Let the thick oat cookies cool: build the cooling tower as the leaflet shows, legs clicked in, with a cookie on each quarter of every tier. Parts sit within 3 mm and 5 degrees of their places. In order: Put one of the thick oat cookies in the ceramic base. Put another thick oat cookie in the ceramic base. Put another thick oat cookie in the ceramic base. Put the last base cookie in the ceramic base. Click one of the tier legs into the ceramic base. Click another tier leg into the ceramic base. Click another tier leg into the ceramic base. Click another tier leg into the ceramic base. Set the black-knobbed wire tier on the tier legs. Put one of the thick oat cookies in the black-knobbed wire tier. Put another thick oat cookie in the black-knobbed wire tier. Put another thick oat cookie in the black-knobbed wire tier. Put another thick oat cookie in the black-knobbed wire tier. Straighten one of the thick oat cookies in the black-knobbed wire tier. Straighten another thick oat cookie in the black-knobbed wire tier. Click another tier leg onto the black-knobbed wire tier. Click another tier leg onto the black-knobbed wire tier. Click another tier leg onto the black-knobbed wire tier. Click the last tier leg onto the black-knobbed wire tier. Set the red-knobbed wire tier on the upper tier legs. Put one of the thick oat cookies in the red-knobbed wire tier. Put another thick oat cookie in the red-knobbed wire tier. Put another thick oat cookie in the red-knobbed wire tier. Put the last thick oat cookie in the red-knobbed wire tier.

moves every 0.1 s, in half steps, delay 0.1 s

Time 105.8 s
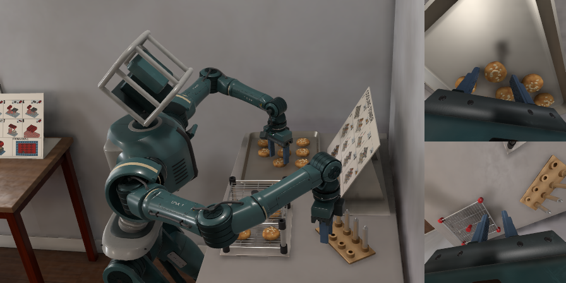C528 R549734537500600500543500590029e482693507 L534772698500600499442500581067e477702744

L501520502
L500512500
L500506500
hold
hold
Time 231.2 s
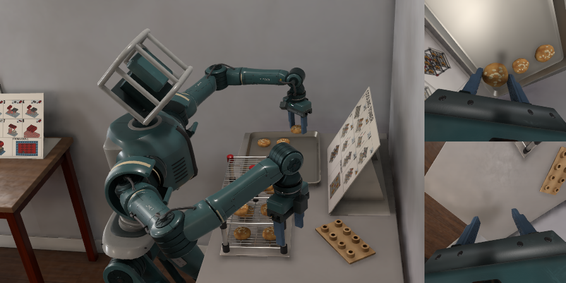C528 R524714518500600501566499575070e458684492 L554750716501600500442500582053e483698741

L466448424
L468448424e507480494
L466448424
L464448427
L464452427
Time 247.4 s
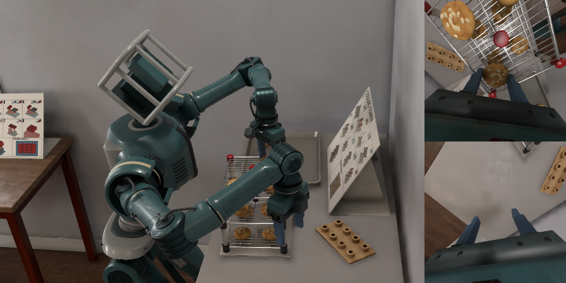C528 R524714518500600501566499576070e459685492 L520722616500600500442500582052e516676690

hold
hold
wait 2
L502502501
hold
L500504500
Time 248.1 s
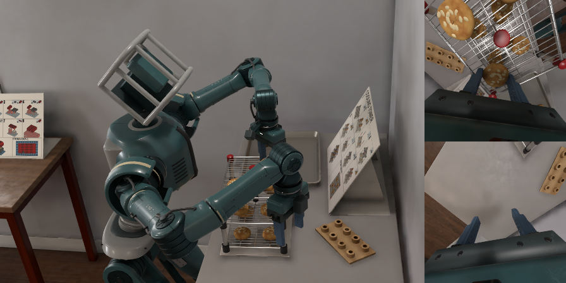C528 R524714518500600501566499576070e459685492 L521723616500600500442500582052e516676691

L500506500
L500506500
L500504500
L500500500
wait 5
L500500500500500500515
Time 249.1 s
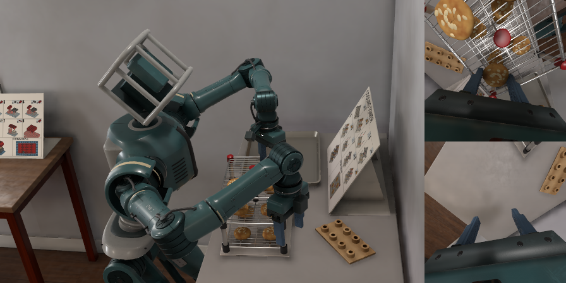C528 R524714518500600501566499576070e459685492 L521724616500600500442500582052e516677691

hold
hold
hold
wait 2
L500492500
L501480502
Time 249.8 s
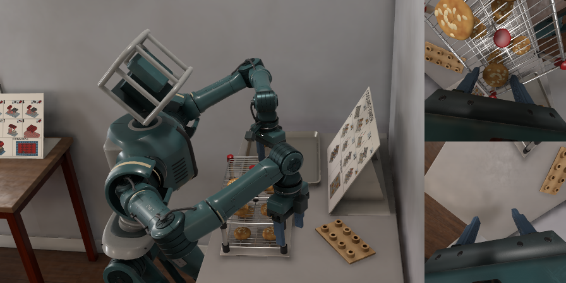C528 R524714518500600501566499576070e459685492 L521724616500600500442500582067e516676691

L501462502
L500450508
L501454537
L501468568
L500484589
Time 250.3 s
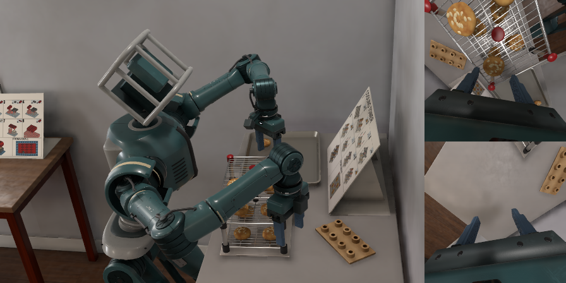C528 R524714518500600501566499575070e458685492 L521713622500600500442500582067e513673697

L502496597
L504502596e462516584
L504504594
L502508595
L502514595
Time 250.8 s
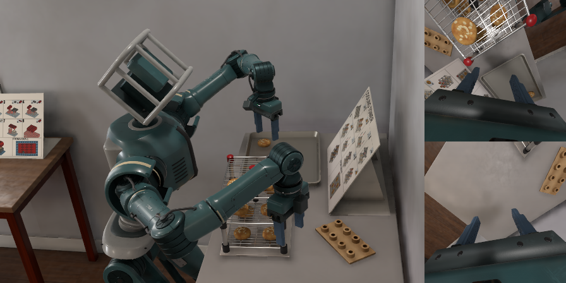C528 R524714518500600501566499576070e458684492 L522713648500600499442501582067e503679720

L501524593
L501534591
L499542591
L499546589
L498548587
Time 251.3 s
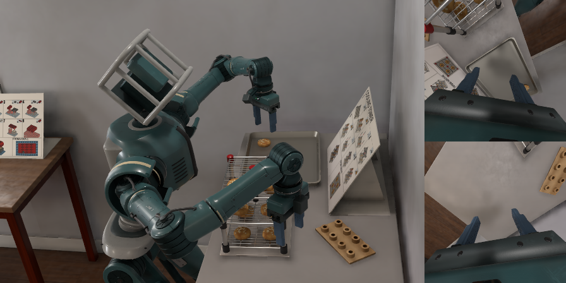C528 R524714518500600501566499576070e458684492 L522721674500600499442501582067e486690738

L502548586
L502550588
L502548588
L502546586
L499546585
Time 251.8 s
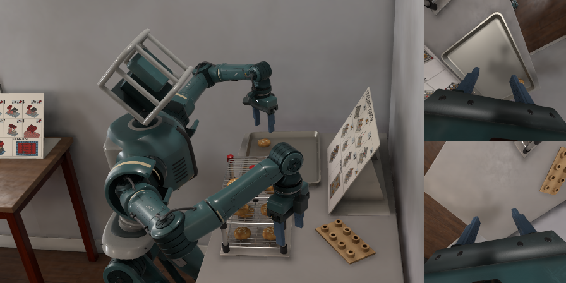C528 R524714518500600501566499576070e458684492 L523735698500600499442501582067e467698748

L499546585
L501546582
L501546582e454514508
L501546584
L503546584
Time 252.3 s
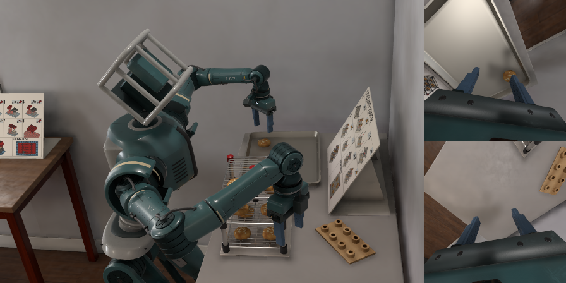C528 R524714518500600501566499575070e459685492 L523748721500600499442500582067e453702750

L503548582
L501556568
L502564549e490508501
Re499496498 L503566526
L503562510e504502499
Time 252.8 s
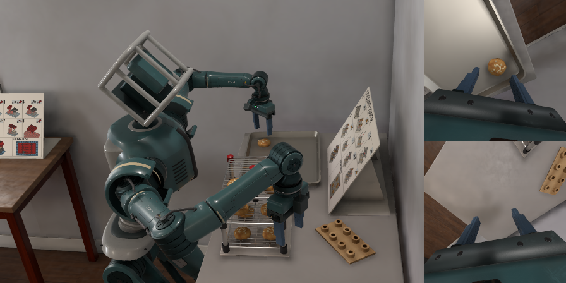C528 R524714518500600501566499576070e459685492 L523764739500600499442500582067e450702751

Re498496499 L501552502
L500542500e504510499
Re498494501 L499524498
L498516499
hold
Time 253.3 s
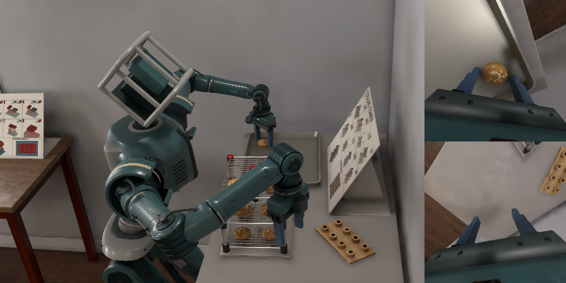C528 R524714518500600501566499576070e458684492 L524775740500600500442500582067e451702751

L500504500
hold
L500500500500500500497
L500500500500500500509
L500500500500500500497
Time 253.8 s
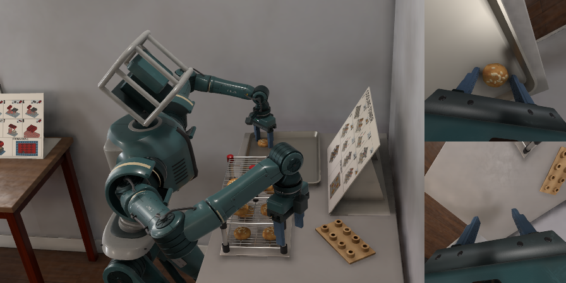C528 R524714518500600501566499576070e458685492 L524776740500600500442500582065e451702751

hold
hold
L500500500500500500497
hold
L500500500500500500497
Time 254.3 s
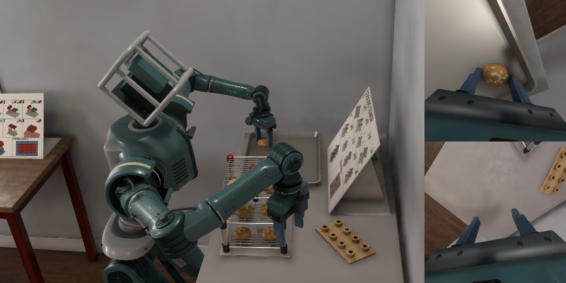C528 R524714518500600501566499575070e458685492 L524776740500600500442500582060e451702751

hold
L500500500500500500497
hold
L500500500500500500497
hold
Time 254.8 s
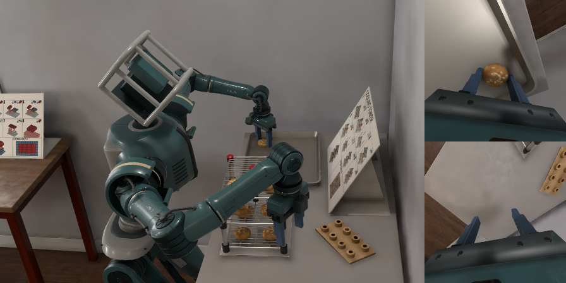C528 R524714518500600501566499576070e458685492 L524776740500600500442500582053e451702751

hold
L500500500500500500496
L500500500500500500509
hold
hold
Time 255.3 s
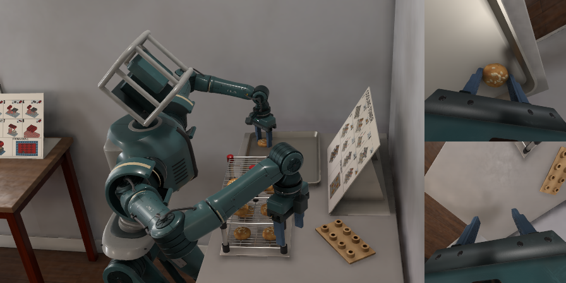C528 R524714518500600501566499576070e458685492 L524776740500600500442500582053e451702751

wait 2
L500490500
L500476500
L499454498
L497436490
L492432469
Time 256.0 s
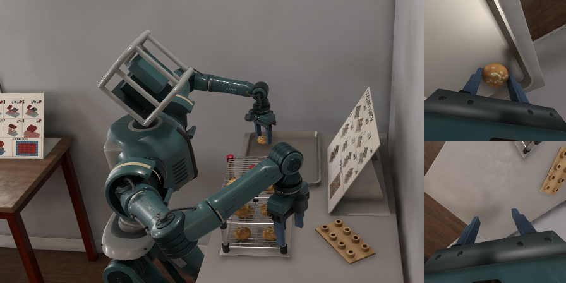C528 R524714518500600501566499576070e458685492 L523768739500600500442500582053e449702751

L488434445
L486442429
L484450422
L483452420
L483450418
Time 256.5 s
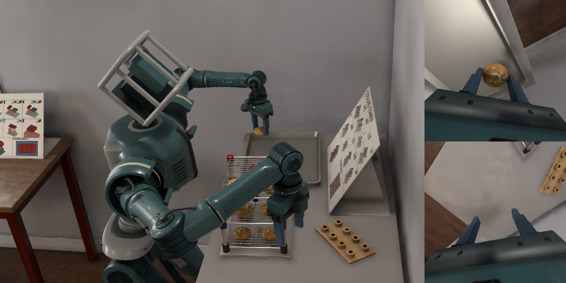C528 R524714518500600501566499576070e458685492 L519752722500600500442500582053e451701751

L483450420
L483452420
L485452419
L487452419
L485454419
